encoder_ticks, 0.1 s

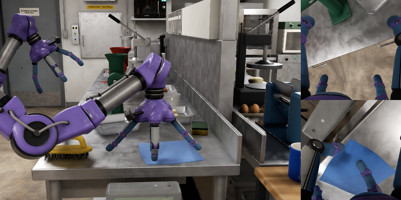R joints 29 30 84 91 -150 11, 600 -480 916, 0 0 -100, 67 74 1, 46, tips 0 -33 179, 144 0 160, 0 33 178, -144 0 160. L joints 30 -11 116 72 -158 143, 629 153 1092, 47 -23 -85, -37 -93 5, 195, tips 0 110 179, 110 0 179, 0 -110 179, -110 0 179. Camera -88 -1166 1308, 68 70 -22, 71 -70 0
2377,2389,3004,3080,341,2171,46,0,-33,179,144,0,160,0,33,178,-144,0,160,2385,1923,3362,2863,247,3675,195,0,110,179,110,0,179,0,-110,179,-110,0,179

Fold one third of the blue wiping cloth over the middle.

2375,2388,3004,3073,348,2166,46,0,-33,179,147,0,156,0,33,179,-147,0,157,2385,1924,3362,2864,247,3675,195,0,110,179,110,0,179,0,-110,179,-110,0,179
